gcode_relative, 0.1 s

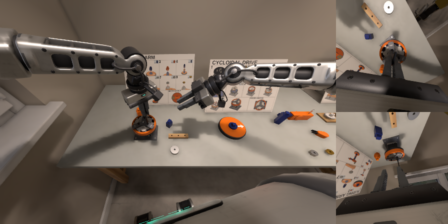R 421 -150 207, 20 74 -64, -97 26 0, 28. L 435 -2 183, 0 0 -100, -39 92 0, 5. Base. Head -14 49. Camera 116 -19 530, 64 -16 -75, -25 -97 0

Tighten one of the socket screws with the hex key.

T2 G91 G1 X-0.3 Y-0.7 Z-0.7 A0.0 B0.0 C11.7 S0.4
